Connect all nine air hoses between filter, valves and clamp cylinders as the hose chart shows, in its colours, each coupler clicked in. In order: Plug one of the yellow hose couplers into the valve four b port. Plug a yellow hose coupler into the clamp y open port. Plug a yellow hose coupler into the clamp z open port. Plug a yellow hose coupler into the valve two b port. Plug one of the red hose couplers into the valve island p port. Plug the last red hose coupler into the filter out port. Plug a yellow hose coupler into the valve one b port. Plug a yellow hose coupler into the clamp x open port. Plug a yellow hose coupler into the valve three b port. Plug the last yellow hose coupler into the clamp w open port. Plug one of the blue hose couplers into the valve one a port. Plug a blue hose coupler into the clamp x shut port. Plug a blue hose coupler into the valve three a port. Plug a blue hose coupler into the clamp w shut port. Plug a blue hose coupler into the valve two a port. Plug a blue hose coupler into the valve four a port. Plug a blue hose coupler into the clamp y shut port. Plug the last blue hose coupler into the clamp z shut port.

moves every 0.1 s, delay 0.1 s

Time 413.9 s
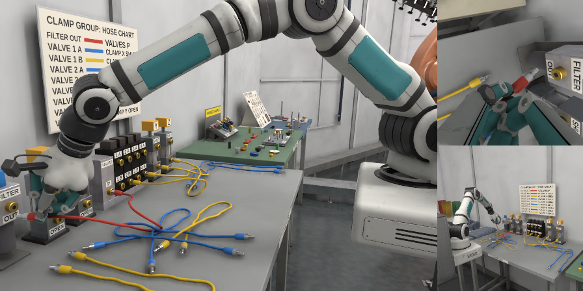C512 R416565399453587514501485599015t500491648i480507593m516522647r494510647l512504624e538471410

R503497503500512499500
R501498503500511499500
R499498503500509499500
R498498504500506499500
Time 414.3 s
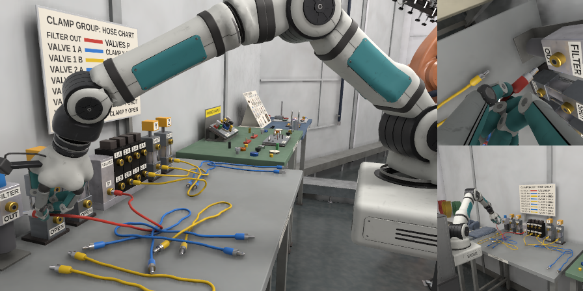C512 R416565400457588521518485597015t500491648i480507593m516522647r494510647l512504624e536473409

R496498504500504500500
R495499503
R495499503
R496498502
